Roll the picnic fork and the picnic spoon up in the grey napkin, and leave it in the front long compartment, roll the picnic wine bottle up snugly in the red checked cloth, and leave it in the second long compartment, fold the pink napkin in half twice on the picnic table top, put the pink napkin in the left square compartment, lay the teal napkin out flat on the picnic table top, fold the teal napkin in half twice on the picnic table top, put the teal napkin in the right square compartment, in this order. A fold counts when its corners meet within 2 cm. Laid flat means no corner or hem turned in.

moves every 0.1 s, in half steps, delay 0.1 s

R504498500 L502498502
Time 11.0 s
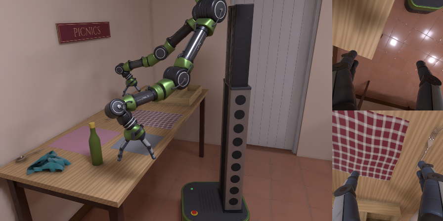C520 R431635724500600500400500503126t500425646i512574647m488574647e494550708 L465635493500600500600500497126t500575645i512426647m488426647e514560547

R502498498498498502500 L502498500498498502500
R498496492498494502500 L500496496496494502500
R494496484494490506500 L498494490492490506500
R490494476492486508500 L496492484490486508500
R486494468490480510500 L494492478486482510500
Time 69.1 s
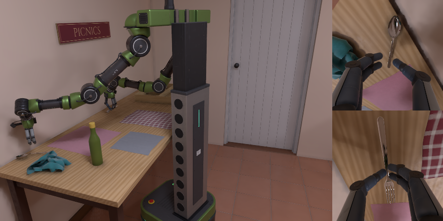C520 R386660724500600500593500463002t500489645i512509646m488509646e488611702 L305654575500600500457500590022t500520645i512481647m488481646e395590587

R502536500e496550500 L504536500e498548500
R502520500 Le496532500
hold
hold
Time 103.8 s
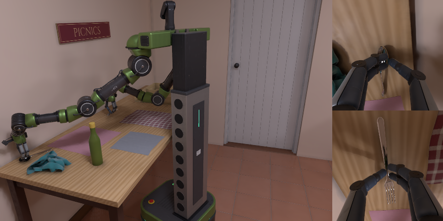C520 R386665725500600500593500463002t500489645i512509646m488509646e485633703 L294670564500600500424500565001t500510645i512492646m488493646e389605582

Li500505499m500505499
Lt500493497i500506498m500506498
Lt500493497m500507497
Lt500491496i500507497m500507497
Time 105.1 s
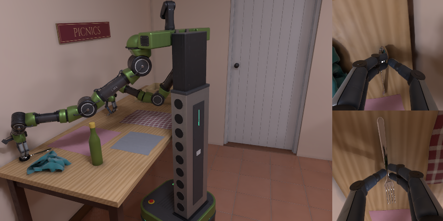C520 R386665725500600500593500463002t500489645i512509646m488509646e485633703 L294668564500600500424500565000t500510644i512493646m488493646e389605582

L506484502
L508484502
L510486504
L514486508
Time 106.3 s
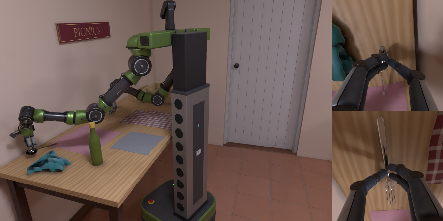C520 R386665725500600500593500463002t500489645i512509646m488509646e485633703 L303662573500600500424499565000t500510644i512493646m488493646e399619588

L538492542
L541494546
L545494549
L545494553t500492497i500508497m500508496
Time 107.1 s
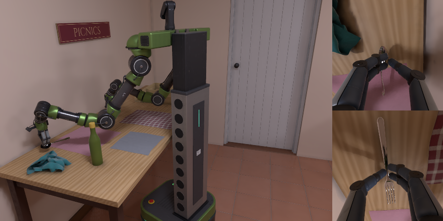C520 R386665725500600500593500463002t500489645i512509646m488509646e485633703 L317661589499600500424500565000t500510645i512493646m488494646e411631597

L537496544
L526498534
L518498522
hold
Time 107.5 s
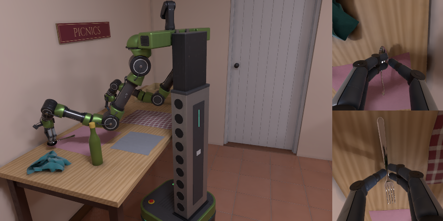C520 R386665725500600500593500463002t500489645i512509646m488509646e485633703 L322661596500600500424500565000t500510645i512493646m488494646e416635600

hold
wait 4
L500498500
hold
hold
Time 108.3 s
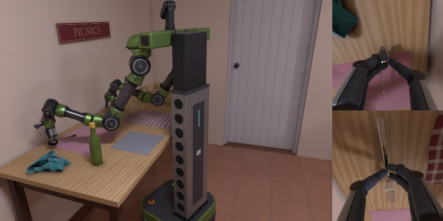C520 R386665725500600500593500463002t500489645i512509646m488509646e485633703 L322661596500600500424500565000t500510645i512493646m488494646e416635600

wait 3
Re500494500 Le500494500
Re500488500 Le502488502
R502500500e502482500 L504500500e504484502
Re504478500 Le506478502
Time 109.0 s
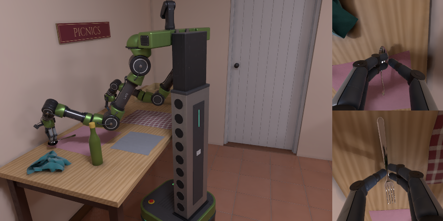C520 R386665725500600500593500463002t500489645i512509646m488509646e485632703 L322661596500600500424500565000t500510645i512493646m488494646e416633600

Re504474500 Le506474502
Re506468500 Le506470502
Re506464500 Le508466502
Re506460500 Le508460502
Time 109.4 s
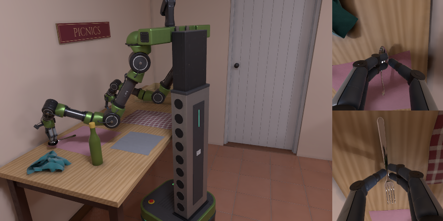C520 R386665724500600500593500463002t500489645i512509646m488509646e486627703 L322662596500600500424500565000t500510645i512494646m488494646e418629601

Re506456500 Le508456502
R504500500e506452500 Le508454502
Re506450500 Le508452502
Re504448500 Le506450502
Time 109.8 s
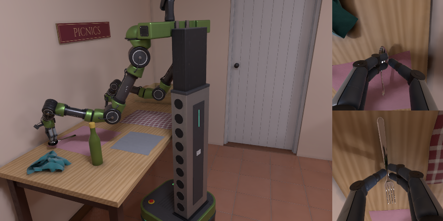C520 R386665724500600500593500463002t500489645i512509646m488509646e487620703 L322662596500600500424500565000t500510645i512494646m488494646e419622601

Re502448500 Le506448502
Re502446500 Le504448502
Re500446500 Le502448502
Re498446500 Le502448500
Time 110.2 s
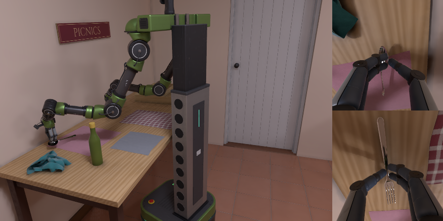C520 R386665725501600500593500463002t500489645i512509646m488509646e488611702 L322662596500600500424500565000t500510645i512494646m488494646e420613601

Re496444500 Le500448500
R502496500e496444500 Le500446500
Re494442502 Le498444500
Re492440502 L502496500e496444500
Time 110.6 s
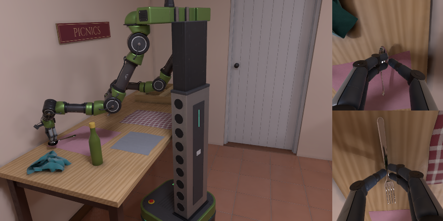C520 R386665724500600500593500463002t500489645i512509646m488509646e488602702 L322662596500600500424500565000t500510645i512494646m488494646e421604601

Re490440502 Le494442500
Re488440502 Le494444500
Re488446502 Le494450500
Re490454502 Le494456500
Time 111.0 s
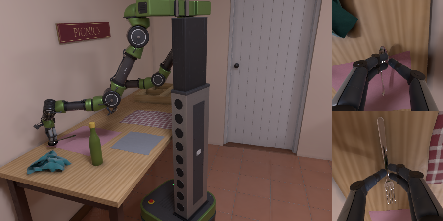C520 R386665725500600500593500463002t500489645i512509646m488509646e486592703 L322662596500600500424500565000t500510645i512494646m488494646e420595601

Re490462502 Le494464500
Re490468502 Le494472500
L502494500
R502494500e494482502 Le494484500
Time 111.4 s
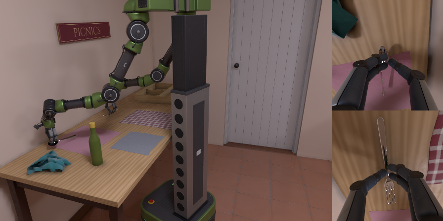C520 R386665724500600500593500463002t500489645i512509646m488509646e485587703 L322662596500600500424500565000t500510645i512494646m488494646e419590601

R504496500 Lt500493497i500508496m500508496
hold
hold
hold
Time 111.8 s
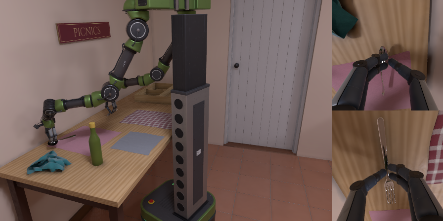C520 R386665724500600500593500463002t500489645i512509646m488509646e485586703 L322662596500600500424500565000t500510645i512494646m488494646e419589601

R506496502 L508496508500502500500
R510496506500502500500 L512496516500506500500
R516496510500504500500 L520496526500510500500
R522496512500506500500 L526496536500514500500
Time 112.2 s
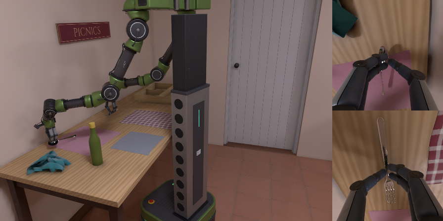C520 R387665725500600500593500462002t500489645i512509646m488509646e486587703 L323661597500600500425500566000t500510645i512494646m488494646e420590602

R528496516500508500500 L533498546500518500500
R532496520500508500500 L537496554500522500500
R536496524500510500500 L543496562500526500500
R538498526500510500500 L549494571500530500500
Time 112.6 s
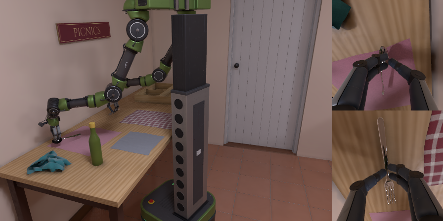C520 R391664728500600500591500458002t500489645i512509646m488509646e491589703 L328661605500600500432500574000t500510645i512494646m488494646e426593605

R542498526500512500500 L553494577500532500500
R544498525500512502500 L553494579500532500500
R548496525500512500500 L555496579502532500500
R548496527500512500500 L555496579502534500500
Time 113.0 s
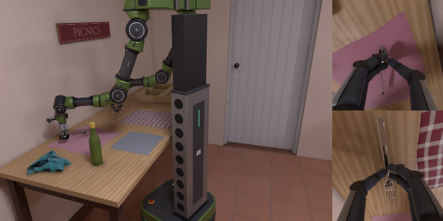C520 R398664732500600500588500452002t500489645i512509646m488509646e497592703 L336661617500600500447500585000t500510645i512494646m488494646e433596608

R548496527500512500500 L555494579502534500500
R548498527500512500500 L555496579500534498500
R546496525500512500500 L555494577500534500500
R546496525500512500500 L557496577500534500500
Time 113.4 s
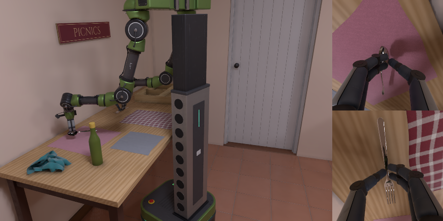C520 R405664736500600500584500446002t500489645i512509646m488509646e503595703 L345661631500600500464500593000t500510645i512494646m488494646e438597611

R548496525500512500500 L557496577500534500500
R550496525500512500500 L557498577502532498500
R548496523500512500500 L555496575502534498500
R548498523500512500500 L553498573502534500500
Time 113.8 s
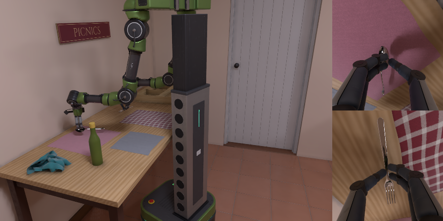C520 R413664741500600500580500441002t500489645i512509646m488509646e510597703 L354660644500600500483500599000t500510645i512494646m488494646e443598613

R548498523500512500500 L553498571500534500500
R548498523500510500500 L551500571500534500500
R548498523500510500500 L553498571500532500500
R548498523502510500500 L553496571502534498500
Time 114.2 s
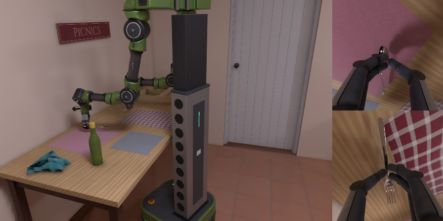C520 R421664744500600500576500436002t500489645i512509646m488509646e515598702 L362660656500600500503500600000t500510645i512494646m488494646e445599615

R548498523502510500500 L555496571502534498500
R548498523500510500500 L553496571500534498500
R548496523500508500500 L553498571500532500500
R550498523500508500500 L555498571500532500500
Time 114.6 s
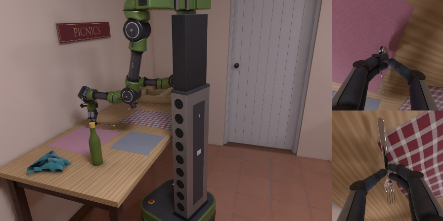C520 R428663748500600500573500431002t500489645i512509646m488509646e521599700 L371660668500600500522500598000t500510645i512494646m488494646e447599617

R550496523500510498500 L557498569502534500500
R550496523500510498500 L557498567502534500500
R548494521500510500500 L555498565502534498500
R548498521500510500500 L555500565500534498500
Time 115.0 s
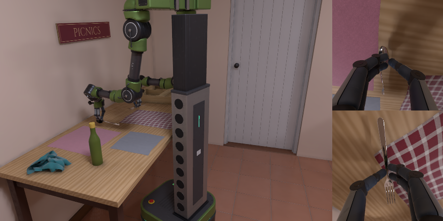C520 R436663752500600500569500427002t500489645i512509646m488509646e525600699 L380660679500600500540500592000t500510645i512494646m488494646e447599620

R544498519500510500500 L553500565500534500500
R544498519500510500500 L553500565502534500500
R546498519502508500500 L555500565502534500500
R548498519502508500500 L555500565502532498500
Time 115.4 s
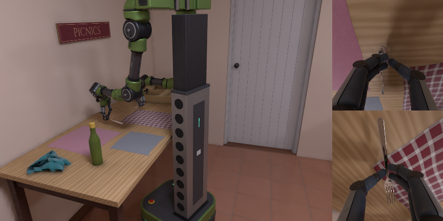C520 R444663756500600500565500424002t500489645i512509646m488509646e530601697 L388660690500600500557500582000t500510645i512494645m488494646e446598623

R548498517500508500500 L555500563500532498500
R548498517500510500500 L553498561500532500500
R544498515500508500500 L549498553500530500500
R540498516500508498500 L545500545500526500500
